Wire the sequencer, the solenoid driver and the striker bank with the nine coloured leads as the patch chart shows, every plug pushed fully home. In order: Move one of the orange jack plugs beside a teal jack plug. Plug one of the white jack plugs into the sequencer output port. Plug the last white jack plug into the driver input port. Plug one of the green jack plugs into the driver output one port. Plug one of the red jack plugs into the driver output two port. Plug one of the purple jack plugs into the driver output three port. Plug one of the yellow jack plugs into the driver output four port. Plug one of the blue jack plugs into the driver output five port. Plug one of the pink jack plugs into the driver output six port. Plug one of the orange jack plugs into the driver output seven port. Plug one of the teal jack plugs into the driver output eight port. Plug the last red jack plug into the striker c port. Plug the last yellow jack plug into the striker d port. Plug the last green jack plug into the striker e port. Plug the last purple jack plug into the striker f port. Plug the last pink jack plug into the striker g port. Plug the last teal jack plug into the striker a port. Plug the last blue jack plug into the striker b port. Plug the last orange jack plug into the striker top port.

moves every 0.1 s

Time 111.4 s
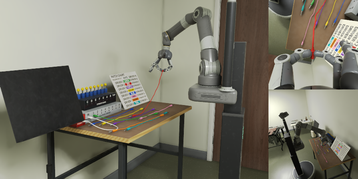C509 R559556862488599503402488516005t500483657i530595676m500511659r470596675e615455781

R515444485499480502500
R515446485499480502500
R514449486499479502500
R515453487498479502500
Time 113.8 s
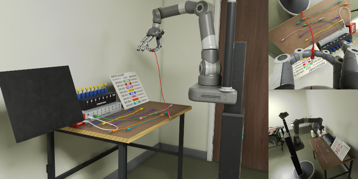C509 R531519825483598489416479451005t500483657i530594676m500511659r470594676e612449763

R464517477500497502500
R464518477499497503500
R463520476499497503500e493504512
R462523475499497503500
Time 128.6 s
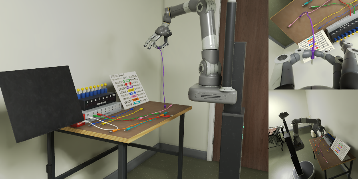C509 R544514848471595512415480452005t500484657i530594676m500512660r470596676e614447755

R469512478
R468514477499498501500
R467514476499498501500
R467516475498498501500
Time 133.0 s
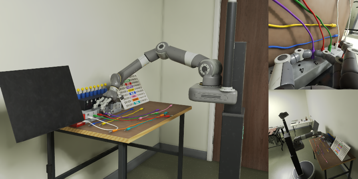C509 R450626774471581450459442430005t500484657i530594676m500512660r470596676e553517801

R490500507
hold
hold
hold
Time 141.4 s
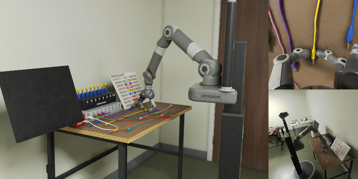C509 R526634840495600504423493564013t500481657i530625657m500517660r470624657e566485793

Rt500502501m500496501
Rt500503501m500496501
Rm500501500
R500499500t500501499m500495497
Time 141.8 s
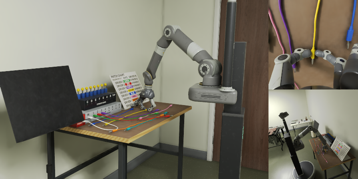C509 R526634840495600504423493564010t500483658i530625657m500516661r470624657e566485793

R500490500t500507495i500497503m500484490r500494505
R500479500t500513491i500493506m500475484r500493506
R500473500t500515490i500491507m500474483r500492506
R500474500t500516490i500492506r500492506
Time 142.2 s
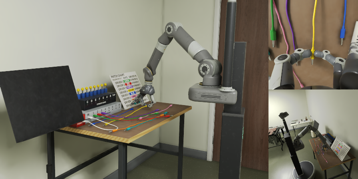C509 R526625840494600504423493564005t500484656i530617664m500512658r470617663e569480790

R500484500i500492506m500475484r500492506
Rt500516491i500492505r500492505
Ri500492505r500492505
Ri500492505r500492505
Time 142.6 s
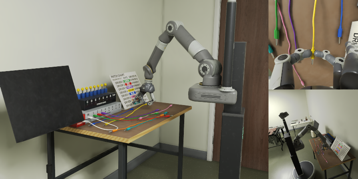C509 R526623840494600504423493564005t500484657i530607670m500512659r470607669e570477789

R500497500i500492505r500492505
R500484501i500492505r500492505
R500469503i500494503r500492504
R501454507
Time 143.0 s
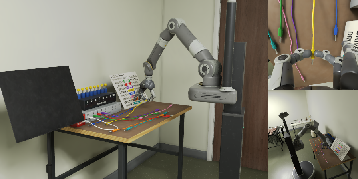C509 R526613841494600504423493564005t500484657i530599675m500512659r470598675e572474786

R501445512
R501442517500500500500i500497501r500498501
R502442520500499500500
R502443523501497501500
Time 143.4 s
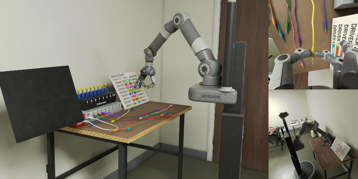C509 R527591847494600505423492563005t500484657i530596676m500512659r470595676e580465780

R502444525501495501500
R502444525501494501500
R503445526501494502500
R503445526501495502500
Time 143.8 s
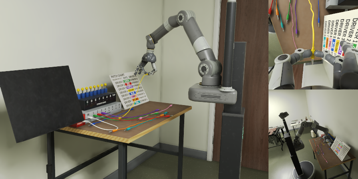C509 R528563860490599507418488555005t500484657i530596676m500512659r470595676e587461779

R504445526501495502500
R503446525501494502500
R504446524501494502500
R505448521501495502500
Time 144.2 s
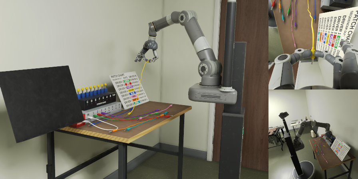C509 R529538871486599507414484548005t500484657i530596676m500512659r470595676e590461781

R505451518501495502500
R504454515501496502500
R504457512501496501500
R504460508501496501500
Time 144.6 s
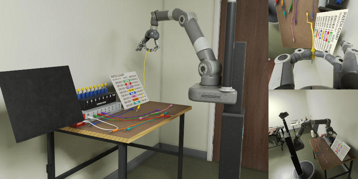C509 R531518877483598508411481541005t500484657i530596676m500512659r470595676e591463785

R504464505500497501500
R505465503500498501500
R506466500
R510468496500498500500
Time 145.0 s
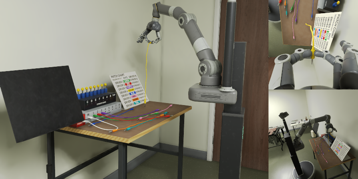C509 R534502877481598508410480539005t500484657i530596676m500512659r470595676e591465789

R515470492500496500500
R522476488500495500500
R526482485499495500500
R529486483499496500500
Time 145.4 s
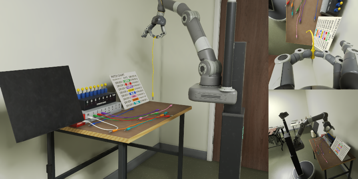C509 R544492872480598507408479532005t500484657i530596676m500512659r470595676e596461785

R530490483500496499500
R531494482500495499500
R531497482499495500500
R531500483499496500500
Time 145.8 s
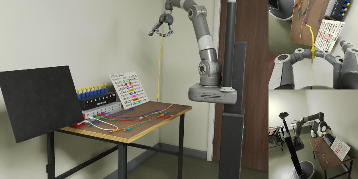C509 R557490864480598506406479525005t500484657i530596676m500512659r470595676e604454774

R531502483499496499500
R531505482500496499500
R530508482500496499500
R529512483499495500500
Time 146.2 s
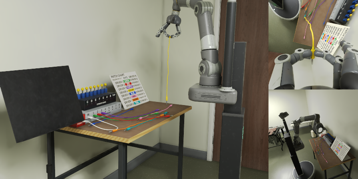C509 R571493856480598504404479519005t500484657i530596676m500512659r470595676e612449762

R527515485499495500500
R524520487499496499500
R521524488500496499500
R514527491500497500500
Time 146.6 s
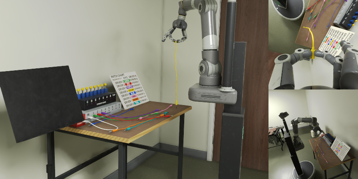C509 R581503851480598503403479512005t500484657i530596676m500512659r470595676e616446754

R506527493500498500500
R491522492
R476515489
R469513487
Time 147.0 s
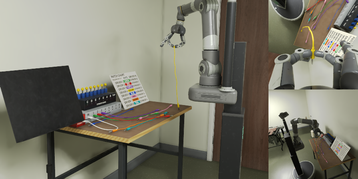C509 R575512847480598503403480511005t500484657i530596676m500512659r470595676e617446750

R467514486
R466514485
R466515484
R465516483500498501500
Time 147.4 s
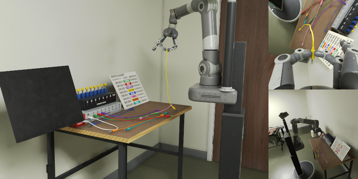C509 R560519840480598502403480511005t500484657i530596676m500512659r470595676e616446749

R464517482500497501500
R462519481500495502500
R462521480500494503500
R461523478500493503500
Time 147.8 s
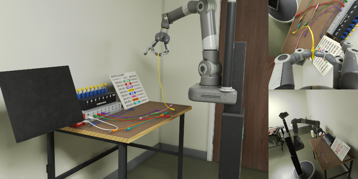C509 R543528831477597500403477503005t500484657i530596676m500512659r470595676e613446749

R460524478500492503500
R458526476500491504500
R458528475500490505500
R458531474500490505500
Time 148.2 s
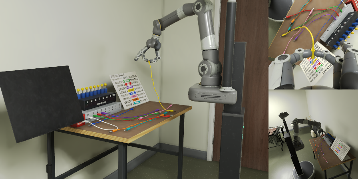C509 R525540820473596497404472490005t500484657i530596676m500512659r470595676e609447752

R458533474500489505500
R458535474500489504500
R459535474499489504500
R461537473499489505500t500516489i500499500m500475484
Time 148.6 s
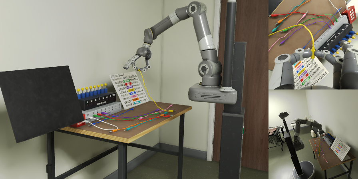C509 R506555808469595490409467474005t500484657i530595676m500512659r470595676e600449759

R463539473499489505500
R465540474499488505500
R465541475498488506500
R467543475498488506500
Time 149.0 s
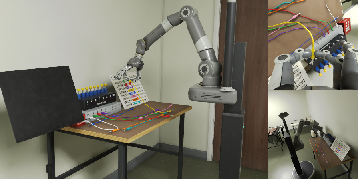C509 R490574796465592482417461460005t500484657i530594676m500512659r470595676e589455768

R470545475498487505500
R472547475498486505500
R474549477497485506500
R476550479496483506500
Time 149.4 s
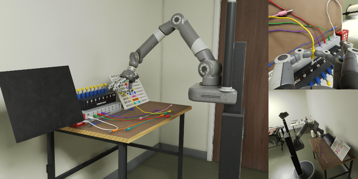C509 R478595785465589470431454444005t500484657i530594676m500512659r470595676e576467780

R479551481495481506500
R481551484495480507500e473550536
R483550489494480506500e472553528
R482544495495484505500e474551520
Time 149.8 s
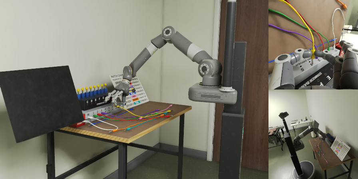C509 R470617778470583453454444431005t500484657i530594676m500512659r470595676e563489794

R482537501497490503500e479544514
R489521503
R497507502
hold
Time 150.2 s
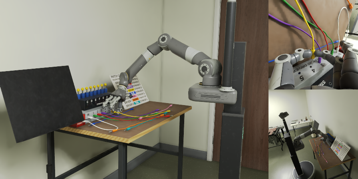C509 R466624778471581450459442430005t500484657i530594676m500512659r470595676e557501798

R501500500
hold
R499500500
R495502502
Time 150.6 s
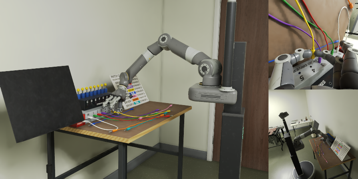C509 R465624779471581450459442430005t500484657i530594676m500512659r470595676e557501798

R491505505
R493504504
R498501502
hold
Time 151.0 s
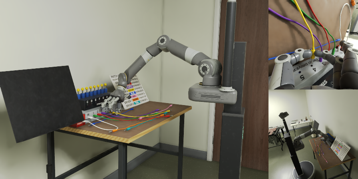C509 R463626780471581450459442430005t500484657i530594676m500512659r470595676e555504798

hold
R498501502
R496501503
R493501504
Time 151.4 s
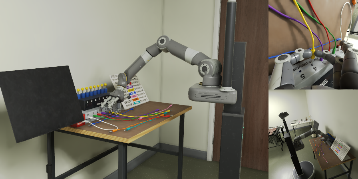C509 R462626781471581450459442430005t500484657i530594676m500512659r470595676e555505798

R492501505
R491500506
R490499506
R489500506
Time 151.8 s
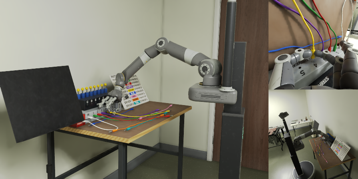C509 R458626783471581450459442430005t500484657i530594676m500512659r470595676e553508798

R489500507
R489499508
R488499508
R488499508
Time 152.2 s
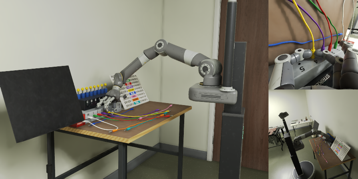C509 R454626785471581450459442430005t500484656i530594676m500512659r470595676e551511797

R491499506
R493499505t500515491m500474482
hold
hold
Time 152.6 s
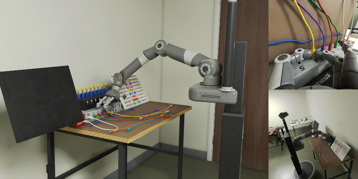C509 R454626785471581450459442430005t500484656i530594676m500512659r470595676e550512797

hold
hold
hold
hold
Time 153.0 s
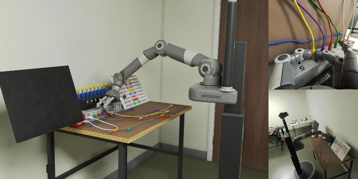C509 R454626785471581450459442430005t500484656i530594676m500512659r470595676e550512797

hold
R494499505m500475483
R498499502t500507496m500487493
R501498500t500499500m500499500
R501499500t500498500m500501500
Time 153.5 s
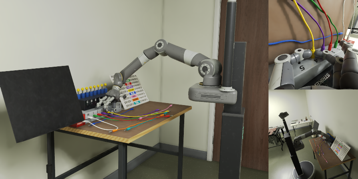C509 R454626785470581450459442430006t500483657i530594676m500513660r470595676e551511797

R501499500t500498500m500502500
Rt500497499m500503499
R501499501t500492500i500510495m500508500r500510495
R503493504i500520489r500517491
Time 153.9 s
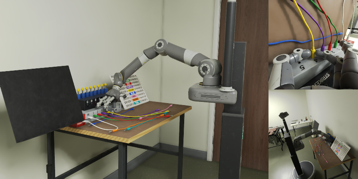C509 R455626785471581450459442430014t500480657i530596675m500517660r470597676e551511797

R508486510t500496501i500520489r500523486
R517483519501499500500i500515490r500518487
R526483529502499499500t500500501i500512491
R530486538506499498500i500509493r500505496
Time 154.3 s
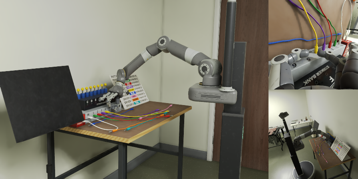C509 R462619793471582451459443428024t500475657i530618663m500522660r470618663e557504800

R531490544510499497500
R530494547512498497500i500502498
R529497548513498497500i500501499r500505496e508484496
R528501549515499497500r500504496
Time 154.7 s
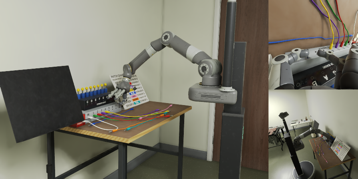C509 R475616814475590466459458419024t500475658i530622659m500522660r470622660e563496800

R526503548516498498500i500503497
R526505549517498498500
R527507549516498499500
R525508544514498500500
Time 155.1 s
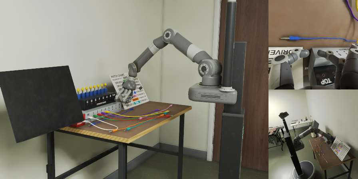C509 R487618836477597487461479410024t500475658i530622659m500522660r470624657e567491800

R522510537512499500500
R513508523508500500500i500504496
R505505509
hold
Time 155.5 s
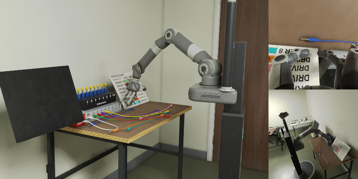C509 R493622848477597498462489408024t500475658i530622659m500522660r470624657e569491801

hold
hold
hold
R500507500
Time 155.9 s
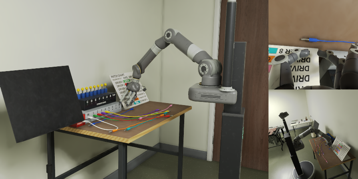C509 R493622848477597499462490408024t500475658i530622659m500522660r470624657e568491801

R499515500
R499519500
R499519500
R501517499
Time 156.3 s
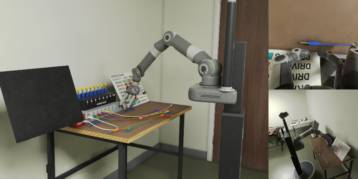C509 R493630848477597498462490408024t500475658i530622659m500522660r470624657e567496803

R503514498
R510508495
R515502492
R518499491
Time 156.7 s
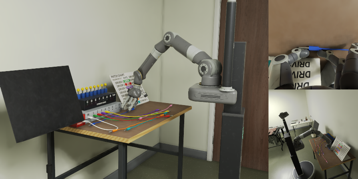C509 R497633846477597499462490408024t500475658i530622659m500522660r470624657e568496804

R518500490
R518500490
R518500490
R517499491
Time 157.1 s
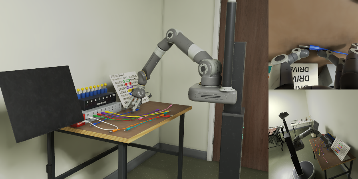C509 R505633841477597499462490408024t500475658i530622659m500522660r470624657e572491804

R518500491
R518500491
R518500491
R517499490
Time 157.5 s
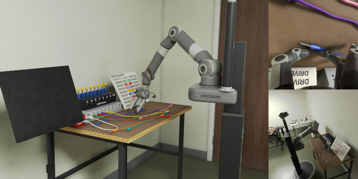C509 R513633837477597499462490408024t500475658i530622659m500522660r470624657e577487804

R517500490
R515500492
R512499494
R508491496e503490493
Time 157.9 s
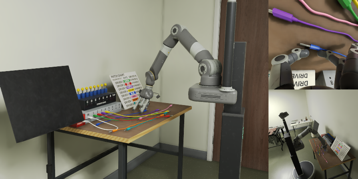C509 R519633834477597499462490408024t500475658i530622659m500522660r470624657e580483803

R507481497e506484489
R512465493
R520453488500500501500
R526449484499500502500
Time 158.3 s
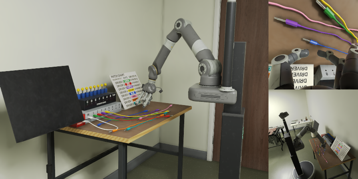C509 R525619831476597499462490408024t500475658i530622659m500522660r470624657e588472796

R528450481499502502500
R528452480499506502500
R527453478499511502500
R525455477499517502500
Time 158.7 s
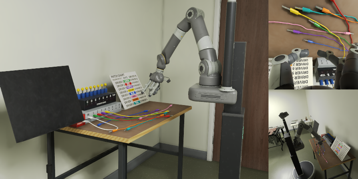C509 R537597822472596502454488412024t500475658i530622659m500522660r470625657e604455778

R523458478499522501500
R519463479499524501500
R514469481499525501500
R508477485499525501500
